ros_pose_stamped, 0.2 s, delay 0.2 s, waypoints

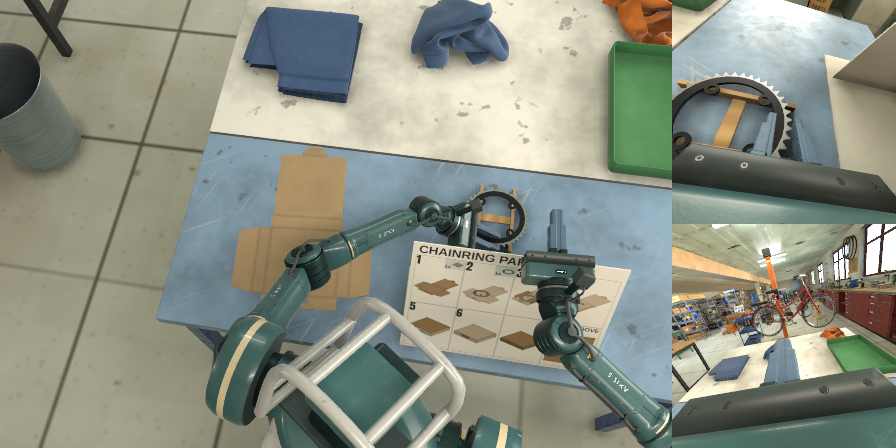R 485 -191 429, 96 28 3, 28 -96 0, 0. L 584 -121 23, 18 -81 -56, -98 -22 0, 22. Base. Camera -58 -65 1455, 35 20 -92, 39 -92 -5
right_pose: {position: {x: 0.4855, y: -0.1915, z: 0.4295}, orientation: {x: -0.687, y: -0.101, z: -0.712, w: 0.101}}
right_gripper: {position: 0.0000}
left_pose: {position: {x: 0.5840, y: -0.1207, z: 0.0228}, orientation: {x: 0.690, y: -0.551, z: 0.367, w: 0.293}}
left_gripper: {position: 0.0225}
base: {forward: 0.0000, left: 0.0000, turn_left: 0.000}

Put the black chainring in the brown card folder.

right_pose: {position: {x: 0.4855, y: -0.1915, z: 0.4295}, orientation: {x: -0.686, y: -0.095, z: -0.714, w: 0.105}}
right_gripper: {position: 0.0004}
left_pose: {position: {x: 0.5711, y: -0.0601, z: 0.0663}, orientation: {x: 0.689, y: -0.552, z: 0.368, w: 0.293}}
left_gripper: {position: 0.0003}
base: {forward: -0.0004, left: -0.0003, turn_left: 0.000}
